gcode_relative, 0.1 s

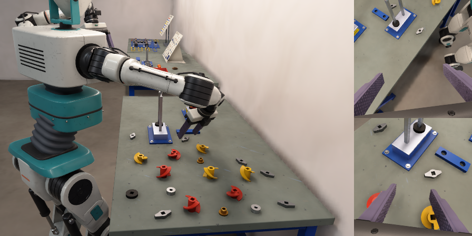R 436 -302 87, 16 55 -82, 96 -28 0, 72. L 421 250 349, 0 -43 -90, -100 0 0, 128. Base. Camera -541 -990 629, 74 57 -37, 62 -78 5

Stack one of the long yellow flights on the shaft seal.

T1 G91 G1 X-10.7 Y-18.6 Z1.9 A-0.9 B0.1 C-3.7 S72.2
